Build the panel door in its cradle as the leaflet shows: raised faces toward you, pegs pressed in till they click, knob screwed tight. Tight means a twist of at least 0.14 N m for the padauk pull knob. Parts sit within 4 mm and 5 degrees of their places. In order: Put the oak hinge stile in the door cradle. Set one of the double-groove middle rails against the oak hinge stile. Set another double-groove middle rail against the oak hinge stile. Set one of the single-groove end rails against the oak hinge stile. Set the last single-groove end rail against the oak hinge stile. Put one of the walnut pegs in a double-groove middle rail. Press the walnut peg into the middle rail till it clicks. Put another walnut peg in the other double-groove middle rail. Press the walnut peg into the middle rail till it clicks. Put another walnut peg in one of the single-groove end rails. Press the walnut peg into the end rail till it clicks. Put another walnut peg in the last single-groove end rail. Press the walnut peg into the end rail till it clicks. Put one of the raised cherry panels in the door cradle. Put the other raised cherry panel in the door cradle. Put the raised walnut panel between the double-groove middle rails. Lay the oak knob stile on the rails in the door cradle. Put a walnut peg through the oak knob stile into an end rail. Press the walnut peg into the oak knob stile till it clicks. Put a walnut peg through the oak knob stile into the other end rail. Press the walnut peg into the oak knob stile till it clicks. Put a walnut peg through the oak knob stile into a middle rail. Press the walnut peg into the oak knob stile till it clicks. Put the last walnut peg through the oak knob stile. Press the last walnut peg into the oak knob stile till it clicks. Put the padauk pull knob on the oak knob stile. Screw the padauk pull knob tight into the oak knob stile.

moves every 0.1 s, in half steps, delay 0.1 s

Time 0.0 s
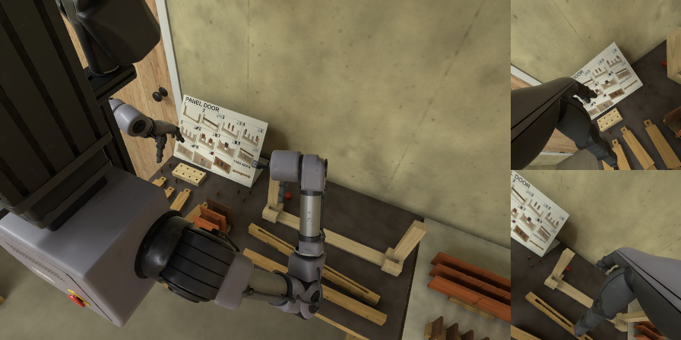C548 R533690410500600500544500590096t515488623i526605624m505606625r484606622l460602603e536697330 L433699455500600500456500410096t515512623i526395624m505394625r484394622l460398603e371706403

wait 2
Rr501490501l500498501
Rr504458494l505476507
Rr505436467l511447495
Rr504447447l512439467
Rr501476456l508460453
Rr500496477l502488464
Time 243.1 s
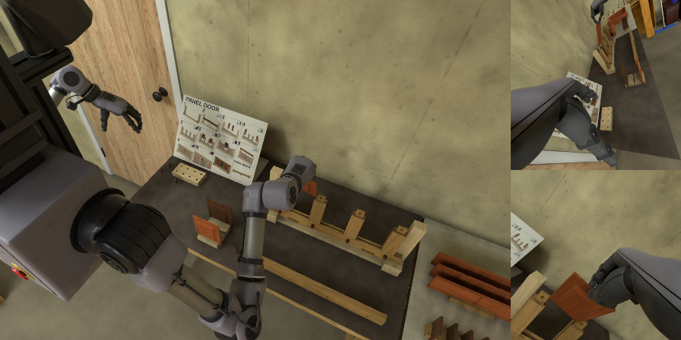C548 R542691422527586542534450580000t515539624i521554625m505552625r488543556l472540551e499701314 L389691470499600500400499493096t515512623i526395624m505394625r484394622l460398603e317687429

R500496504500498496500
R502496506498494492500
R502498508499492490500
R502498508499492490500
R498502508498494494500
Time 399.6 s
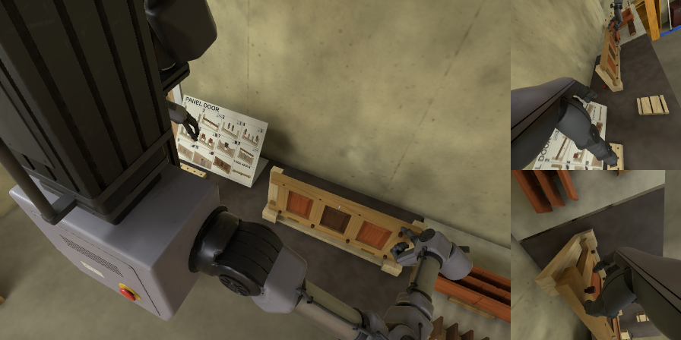C548 R626727390484526595491596472033t513520624i525591626m505544574r489540566l473538560e574675297 L440691462499600500400499493096t515512623i526395624m505394625r484394622l460398603e368687421

R501500514i500496500
Rt504500501i499496500
Rt505500501i500496500
Rt505501501i500496500
R500498504500500500500t505501501i500496500
Ri500496500
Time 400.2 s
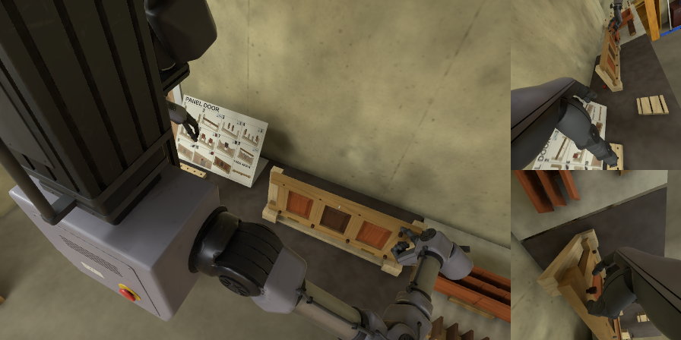C548 R626727391484526595492596473027t510521624i524584626m505544574r489540566l473538560e574676298 L440691462499600500400499493096t515512623i526395624m505394625r484394622l460398603e368687421

R502500504t504502501i499495500
Rt504503501i499495500
R500498502500500500500i499495500
Rt505505500i500495500
Rt504506500i500494500
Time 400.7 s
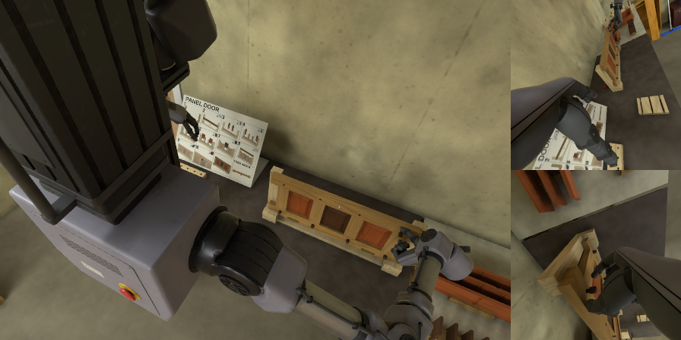C548 R626727390483525595492596473021t512524625i523576626m505544574r489540566l473538560e574675297 L440691462499600500400499493096t515512623i526395624m505394625r484394622l460398603e368687421

Ri499494500
R500500500500500500500t502505500i499494500
R500500500t502504500i499494500
Rt501504500i499494500
Rt501504500i500494500
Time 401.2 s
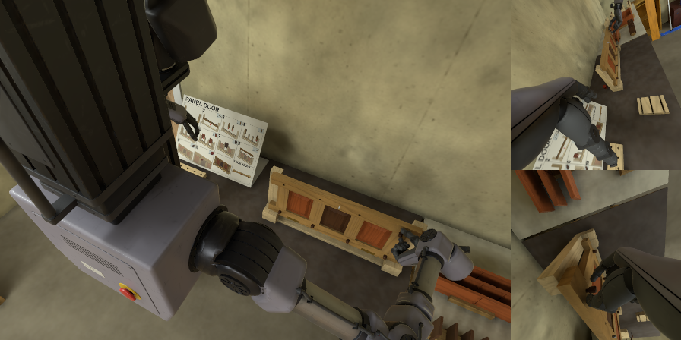C548 R626727390483525595492596473011t514530625i522568626m505544574r489540566l473538560e574675297 L440691462499600500400499493096t515512623i526395624m505394625r484394622l460398603e368687421

Rt501497500i500498500
Rt500494500i500502500
hold
Rt500494500
hold
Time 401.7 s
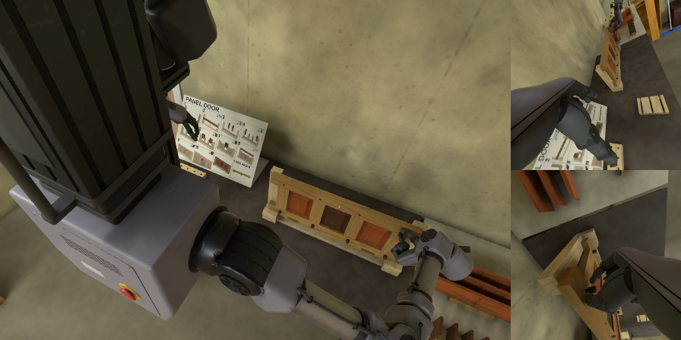C548 R626727390483525595492596473011t515529624i522566626m505544574r489540566l473538560e574675297 L440691462499600500400499493096t515512623i526395624m505394625r484394622l460398603e368687421

Rt501496500
hold
R500500504t501497500
R500500506498502502500
R494500498t501497501
R491500487
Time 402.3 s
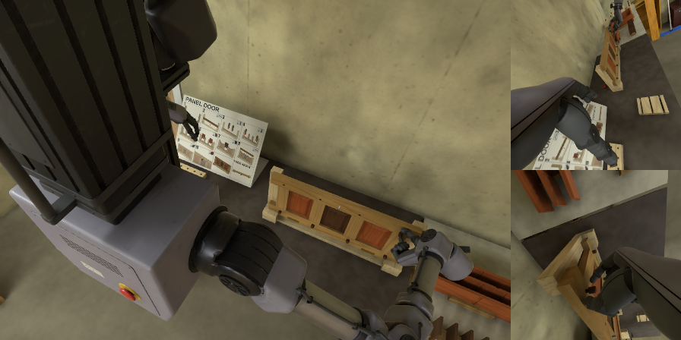C548 R626727390484526595491596473014t514526624i522566626m505544574r489540566l473538560e574675296 L440691462499600500400499493096t515512623i526395624m505394625r484394622l460398603e368687421

R487500475t501499501
R486500469t500502500
R486500469
R488500473
R489500481
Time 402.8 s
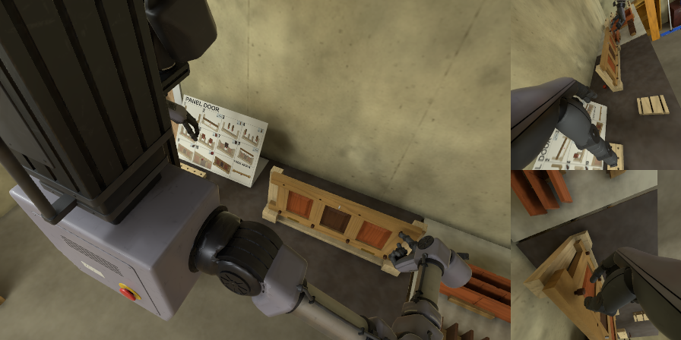C548 R622727384484526595491596473015t515525625i522566626m505544574r489540566l473538560e576665287 L440691462499600500400499493096t515512623i526395624m505394625r484394622l460398603e368687421

R495500490
R496500494
hold
hold
hold
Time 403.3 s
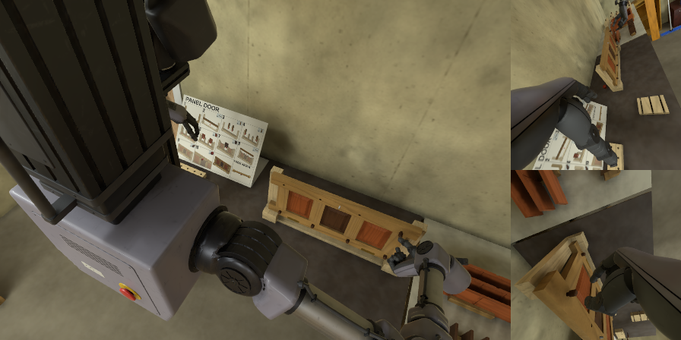C548 R621727381484526595491596473015t515525625i522566626m505544574r489540566l473538560e577663285 L440691462499600500400499493096t515512623i526395624m505394625r484394622l460398603e368687421

Rt500503500i500495500
Rt499506500i499493500
hold
Rt500505500i500493500
Rt500505500i499493500
Rt500505500i499493500
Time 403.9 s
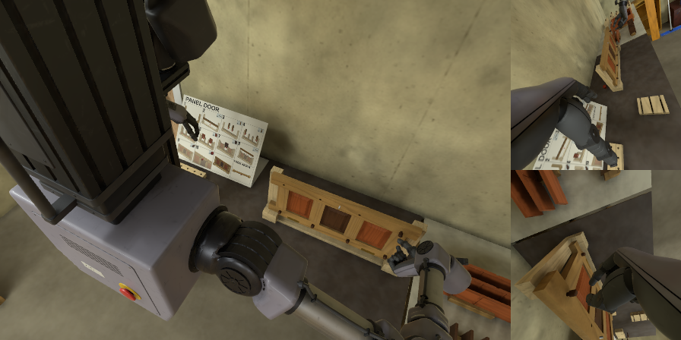C548 R621727381484526595491596473005t515531625i521559626m505544574r489540566l473538560e577663285 L440691462499600500400499493096t515512623i526395624m505394625r484394622l460398603e368687421

Rt500505500i499493499
Rt500505500
R502500504t500505500
R505500510t500506500
R509500515t501503499i500497499
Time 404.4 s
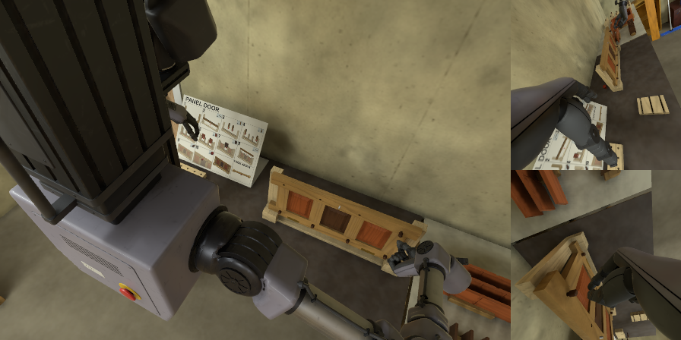C548 R621727382484526595491596473000t515538625i521551626m505544574r489540566l473538560e577663285 L440691462499600500400499493096t515512623i526395624m505394625r484394622l460398603e368687421

R509500519t501508497i499491497m500500498r500500498l500500499
R507500516t502514494i499485493m500500497r500500497l500500497
R505500512t502519492i498481491m500500497r500500497
R504500508498502500500m500500497r500500497
R505500510m500500497r500500497l500500498
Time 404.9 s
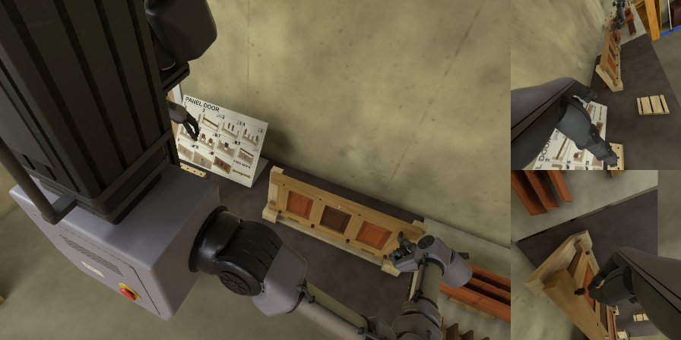C548 R623727386484526595491596472000t513542624i520548625m505544572r489540564l473538557e575670290 L440691462499600500400499493096t515512623i526395624m505394625r484394622l460398603e368687421

R505500514500500500500m500500497r500500497l500500498
R507500514m500500497r500500497l500500498
R507500516t505514495i499484493m500500497r500501497l500500498
R509498521t504508498i499490496m500500497l500501498
R507496522t503505499i499494498r500502499
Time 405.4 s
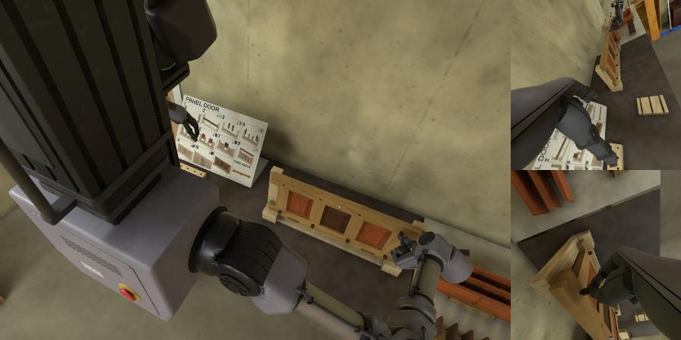C548 R625728388484527595490595471000t512542624i520547624m505544567r488541559l473538554e574674295 L440691462499600500400499493096t515512623i526395624m505394625r484394622l460398603e368687421

R508494527t503503500i500501501m500500502r500500502l500501501
R509496525t504509497i500494497m500500504r500500503l500500502
Rt503503500i500503501m500500504r500499504l500500503
Rt504511497i499493497
Rt505509498i499492497r500500501
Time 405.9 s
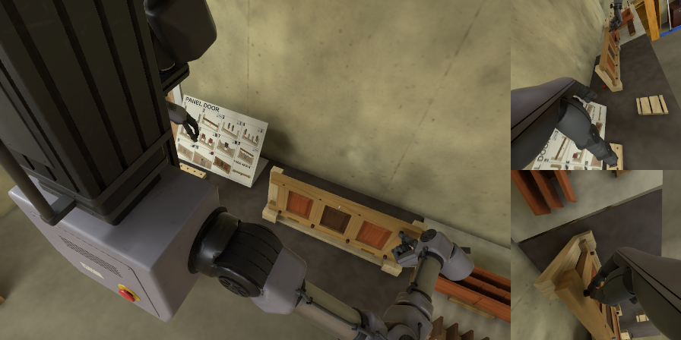C548 R626728389484527595490595471000t511541624i520548625m505544569r488541561l473538555e574676297 L440692461499600500400499493096t515512623i526395624m505394625r484394622l460398603e368687421

hold
R501496520
R497496514
R492496506504498498500l500500499
R484496495504496496500t505502499i500500499m500500501r500500501l500500501
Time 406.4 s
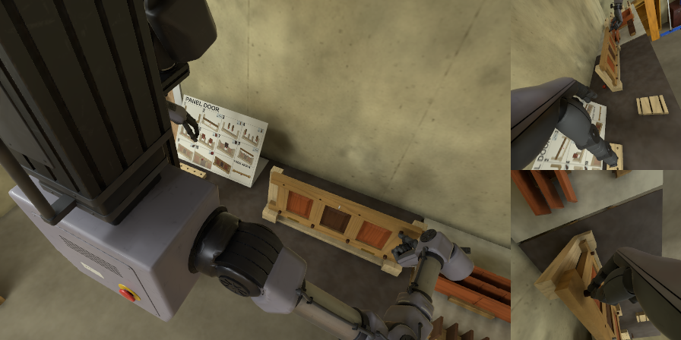C548 R626728389484527595491595471000t510542624i520547624m505544570r489541562l473539556e574675297 L440691462499600500400499493096t515512623i526395624m505394625r484394622l460398603e368687421

R475500488504490492500t504502500i500502501m500500504r500499503l500499502
R465504486507480488500t504497500i501508501m500500504r500499504l500499504
R461508490509470485500t503494500i501514502
R458508500511464479500t503491500i502516502
R457510507511460477500t501489500i501513500m500500501
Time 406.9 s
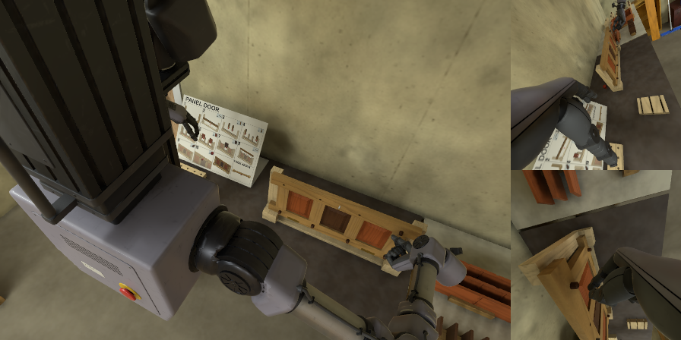C548 R617728387470523592506597477000t514538624i521555627m505544574r489540566l473538560e574671289 L440691462499600500400499493096t515512623i526395624m505394625r484394622l460398603e368687421

R455512511514458475500t500491500i501508499
R455510511516458475500t500494500
R455510509514460475500
R453510511516460475500i500501500
R453510513516460475500
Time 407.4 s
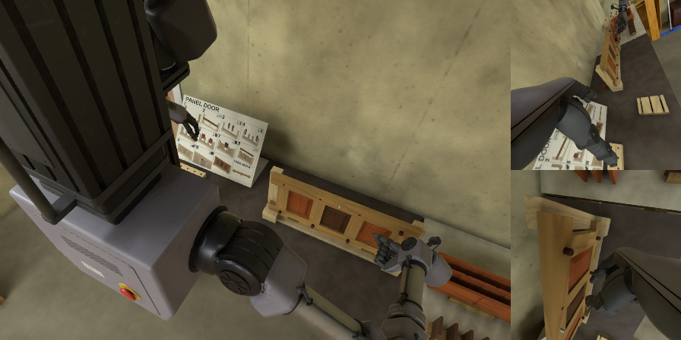C548 R605731389444523580532594495012t515527624i522565626m505544574r489540566l473538560e572675289 L440691462499600500400499493096t515512623i526395624m505394625r484394622l460398603e368687421

R453510513516458475500
R453508513518460475500
R455508513518460475500
R453510513520460473500
R451508513520460473500
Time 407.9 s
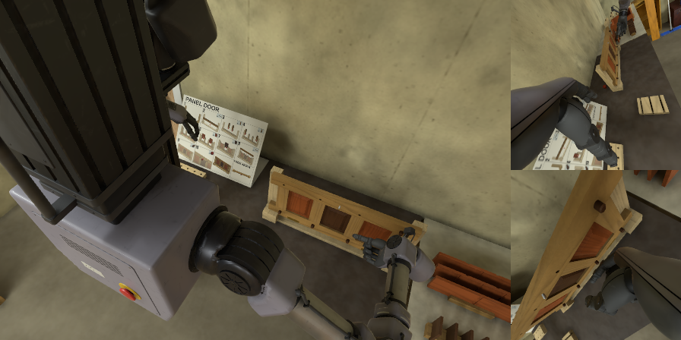C548 R592734392424529558550583526013t515527624i522566626m505544574r489540566l473538560e568681291 L440691462499600500400499493096t515512623i526395624m505394625r484394622l460398603e368687421

R451508511520460475500
R451508515520460475500
R453508517520462475500
R453508515522462475500
R453506517522462473500
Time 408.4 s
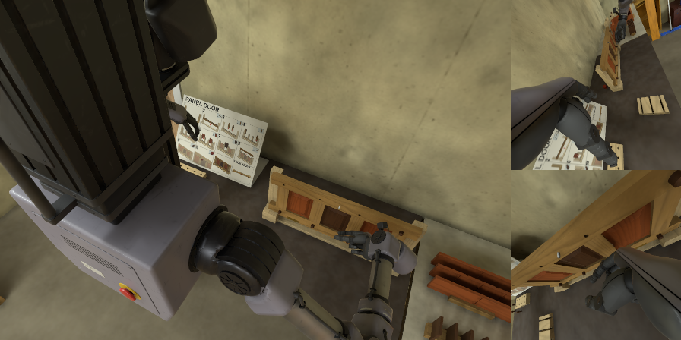C548 R578736395415541533552561559013t515527624i522566626m505544574r489540566l473538560e562689294 L440691462499600500400499493096t515512623i526395624m505394625r484394622l460398603e368687421

R451506519522462473500
R451508521524462473500
R451508519523462475500
R451508517523464475500
R451508517525464475500
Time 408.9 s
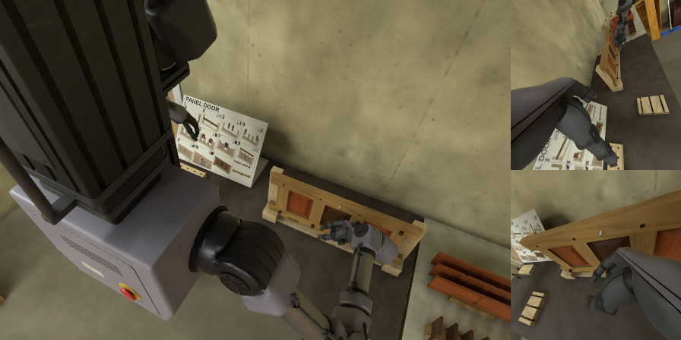C548 R563739400420559511535531589013t515527624i522566626m505544574r489540566l473538560e553699301 L440691462499600500400499493096t515512623i526395624m505394625r484394622l460398603e368687421

R451508517525464475500
R451506519526464473500
R449506517526464473500
R449508515525464475500
R451508515527466476500
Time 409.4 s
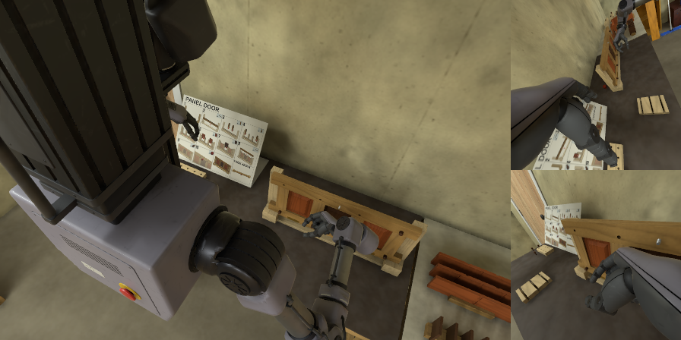C548 R550742404434575503506502600013t515527624i522566626m505544574r489540566l473538560e542706307 L440691462499600500400499493096t515512623i526395624m505394625r484394622l460398603e368687421

R451506515527468476500
R457508513523472479500
R467506510519476483500
R478502507513482489500
R488502503506490494500
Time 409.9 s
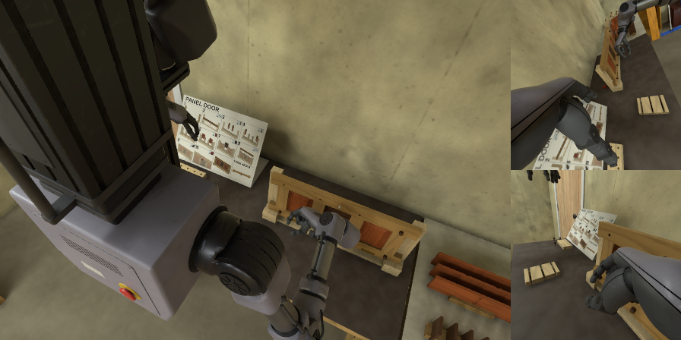C548 R540744408450586505478482596013t515527624i522566626m505544574r489540566l473538560e533711312 L440691462499600500400499493096t515512623i526395624m505394625r484394622l460398603e368687421

hold
hold
hold
B500501500
B500507500
B500516500
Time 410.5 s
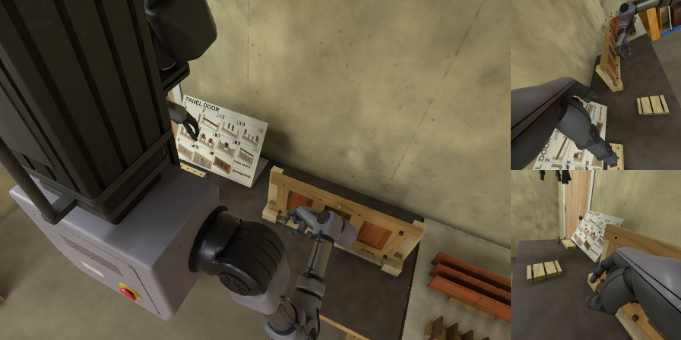C548 R539744408451587505475481595013t515527624i522566626m505544574r489540566l473538560e531711313 L440691462499600500400499493096t515512623i526395624m505394625r484394622l460398603e367687421

B500526500
B500534500
B500542500
B500550500
B500556500
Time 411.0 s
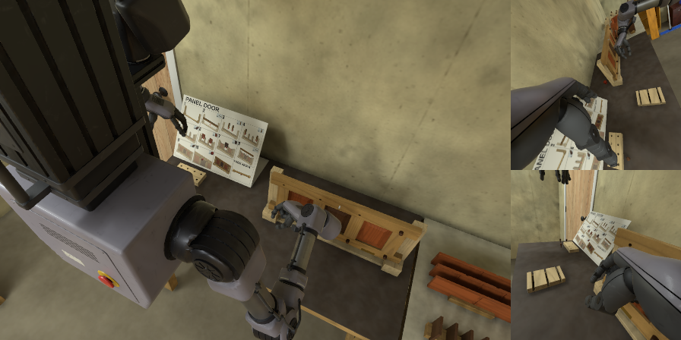C548 R525744415451587505475481595013t515527624i522566626m505544574r489540566l473538560e519711319 L427691469499600500400499493096t515512623i526395624m505394625r484394622l460398603e354687427

B500560500
B499564500
B499566500
B500568500
B500569500
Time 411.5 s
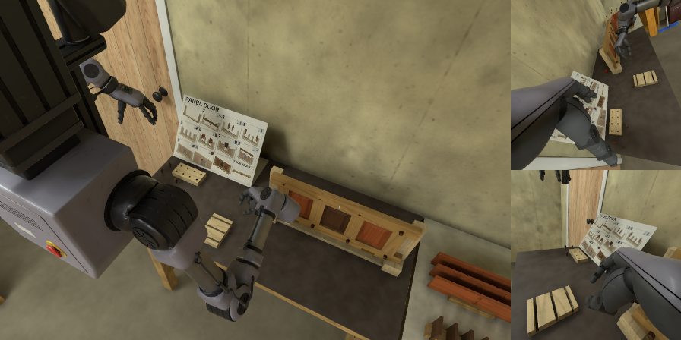C548 R495745429451587505475481595013t515527624i522566626m505544574r489540566l473538560e488711334 L396691483499600500400499493096t515512623i526395624m505394625r484394622l460398603e324687442

B500566500
B500564500
B500561500
B500556500
B500550499
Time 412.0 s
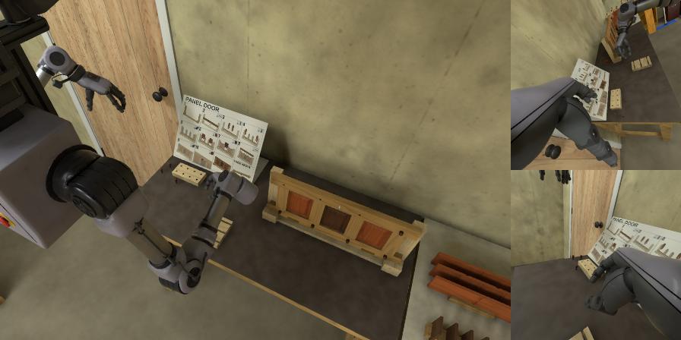C548 R462745446451587505475481595013t515527624i522566626m505544574r489540566l473538560e456711350 L364691499499600500400499493096t515512623i526395624m505394625r484394622l460398603e291687458

B500544499
R500500500 B499536500
B499526500
B500517500
B500508500
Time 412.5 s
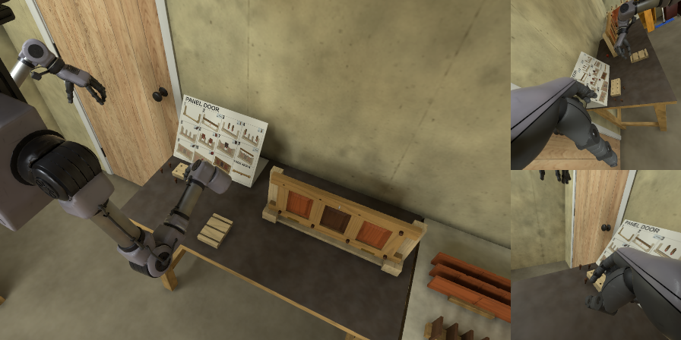C548 R441745455451587505476481595013t515527624i522566626m505544574r489540566l473538560e434711360 L343691509499600500400499493096t515512623i526395624m505394625r484394622l460398603e270687468

hold
hold
hold
hold
hold
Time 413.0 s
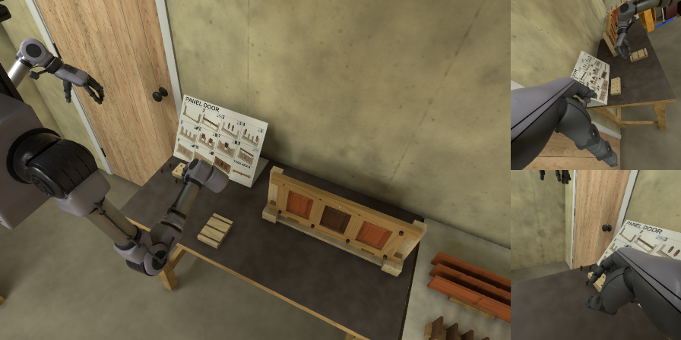C548 R441745456451587505476481595013t515527624i522566626m505544574r489540566l473538560e434711360 L342691510499600500400499493096t515512623i526395624m505394625r484394622l460398603e270687469

R496502504502498498500
R491506512506494494500
R485510521511488491500
R478514529517482487500
R474520537521478483500
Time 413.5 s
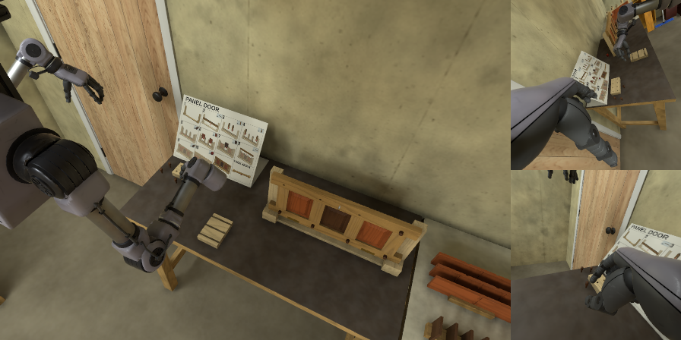C548 R438746459455589507468477592013t515527624i522566626m505544574r489540566l473538560e431712363 L342691510499600500400499493096t515512623i526395624m505394625r484394622l460398603e269687469

R468526540525474481500
R467526542527474480500
R470526538527474478500
R472526536529472478500
R474524531527472478500
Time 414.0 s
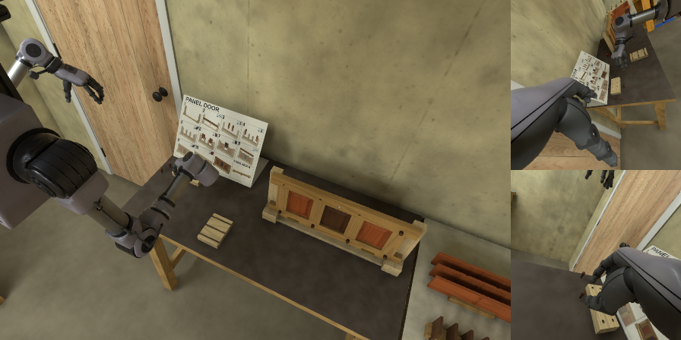C548 R430754471470593522439464571013t515527624i522566626m505544574r489540566l473538560e420714377 L342691510499600500400499493096t515512623i526395624m505394625r484394622l460398603e269687469

R476522529529472478500
R478522527531474478500
R480522525531474478500
R478522525529474480500
R478522525531474480500
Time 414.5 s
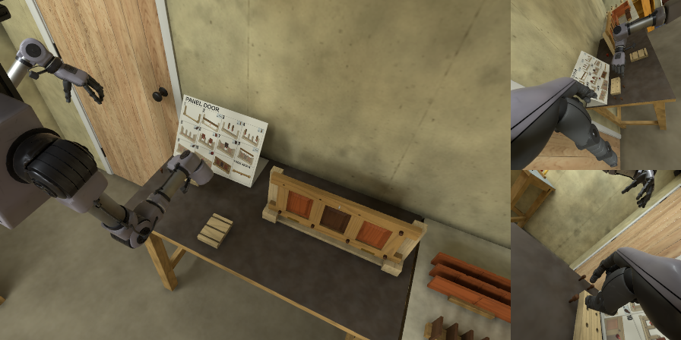C548 R424760480481589542417463542013t515527624i522566626m505544574r489540566l473538560e415713384 L342691510499600500400499493096t515512623i526395624m505394625r484394622l460398603e269687469

R480522525531474480500
R485520521529478482500
R487516519525482483500
R489512511517486489500
R494506508508492494500
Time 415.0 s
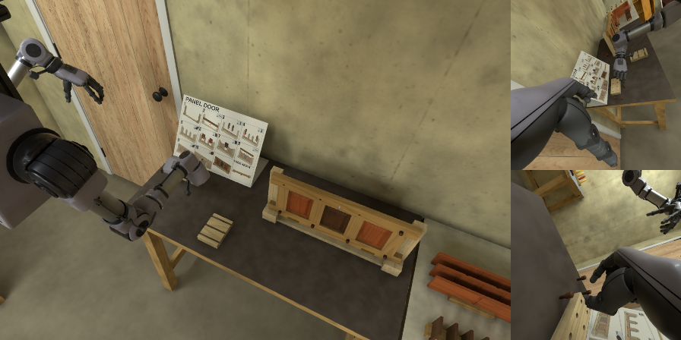C548 R420765485485580559406470517013t515527624i522566626m505544574r489540566l473538560e413713388 L342691510499600500400499493096t515512623i526395624m505394625r484394622l460398603e269687469

R498502504504496496500
R500502500
hold
hold
hold
